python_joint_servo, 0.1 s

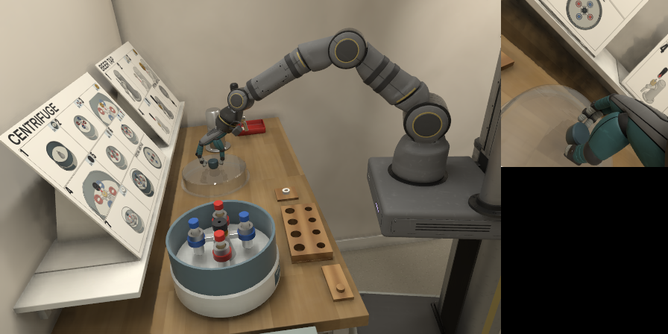R joints 11 41 5 79 10 24 -20, 644 -38 69, 0 0 -100, 100 8 0, 37, tips 13 14 104, 20 65 106, 5 64 105. Torso joints 529. Base. Camera 339 905 563, 17 -87 -47, -99 -15 -9
arm.servo_j([0.185, 0.721, 0.090, 1.383, 0.177, 0.412, -0.356])
arm.gripper.move(0.037)
arm.move_thumb(0.013, 0.014, 0.104)
arm.move_index(0.020, 0.065, 0.106)
arm.move_middle(0.005, 0.064, 0.105)
torso.move(0.529)
base.move(0.000, 0.000, 0.000)

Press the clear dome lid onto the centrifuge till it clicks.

arm.gripper.move(0.029)
arm.move_thumb(0.013, 0.018, 0.104)
arm.move_index(0.020, 0.059, 0.106)
arm.move_middle(0.005, 0.059, 0.105)
